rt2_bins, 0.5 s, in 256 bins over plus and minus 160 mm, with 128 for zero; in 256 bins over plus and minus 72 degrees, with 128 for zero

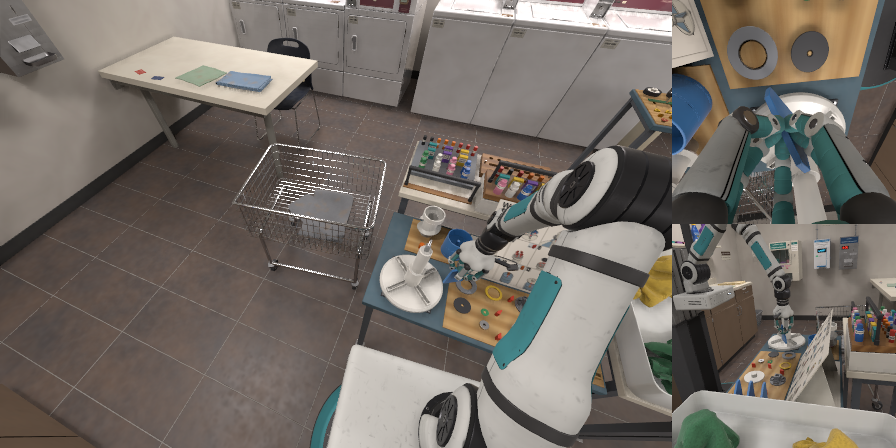R 531 -71 851, -5 10 -99, -43 90 11, 10, tips 0 -10 144, 9 -2 146, 9 11 145, -10 11 145, -10 -2 147. Base. Camera 15 207 1645, 59 17 -79, 28 -96 0

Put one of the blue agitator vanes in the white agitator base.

0 152 190 120 128 129 150 255 128 128 128 128 128 128 128 128 128 128 128 128 128 128 128 128 128 128
